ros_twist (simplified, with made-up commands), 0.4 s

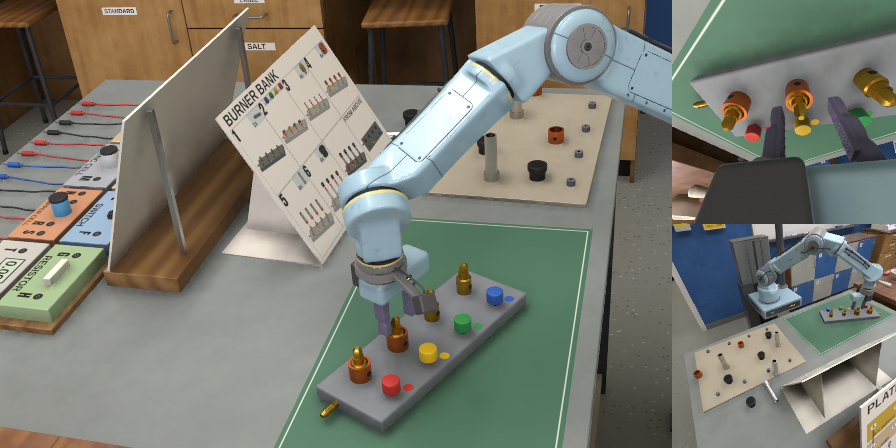R 580 353 74, 0 0 -100, -43 -90 0, 44. Base. Camera 261 1320 860, 31 -80 -52, -95 -30 -11

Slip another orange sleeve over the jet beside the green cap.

twist: {linear: {x: -0.019, y: -0.104, z: 0.127}, angular: {x: 0.00, y: -0.01, z: -0.17}}
gripper: {position: 0.044}
cmd_vel: {linear: {x: 0.000, y: 0.000}, angular: {z: 0.000}}
